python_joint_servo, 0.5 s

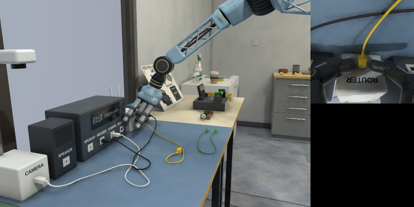R joints 62 75 43 75 -56 28 -85, 803 -502 46, 41 -3 -91, 20 98 5, 21, tips 0 -23 158, 30 125 157, 0 21 160, -30 125 157. Torso joints 605. Camera 603 678 382, 11 -97 -21, -99 -11 -1
arm.servo_j([1.083, 1.312, 0.752, 1.301, -0.969, 0.487, -1.475])
arm.gripper.move(0.021)
arm.move_thumb(0.000, -0.023, 0.158)
arm.move_index(0.030, 0.125, 0.157)
arm.move_middle(0.000, 0.021, 0.160)
arm.move_ring(-0.030, 0.125, 0.157)
torso.move(0.605)

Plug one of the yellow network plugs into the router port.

arm.servo_j([1.091, 1.263, 0.678, 1.419, -1.069, 0.305, -1.310])
torso.move(0.606)
